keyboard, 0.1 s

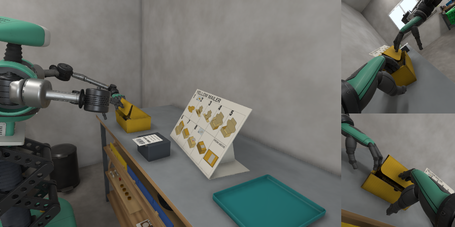R -331 345 1118, 48 84 27, 73 -55 41, 96, tips 15 -12 123, 21 105 124, 4 106 125, -12 107 122, -28 103 103. L -336 371 1266, 31 82 -48, -42 57 71, 57, tips 15 -11 125, 21 -83 126, 4 -83 125, -13 -83 122, -27 -83 111. Base. Camera 1224, 1 29 96, 100 -4 0

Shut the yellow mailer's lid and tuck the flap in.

R> f2 L> x15
